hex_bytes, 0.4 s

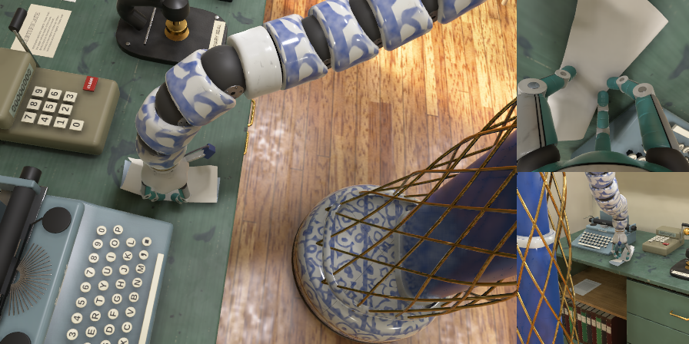R -82 869 346, -1 100 -2, -5 -2 -100, 39, tips 0 -52 147, 14 8 147, -13 8 147. Camera 1664, 11 90 42, 99 -12 0

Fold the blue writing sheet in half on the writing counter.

7FD7F7808800800800CEB8008667F7800800800800800800
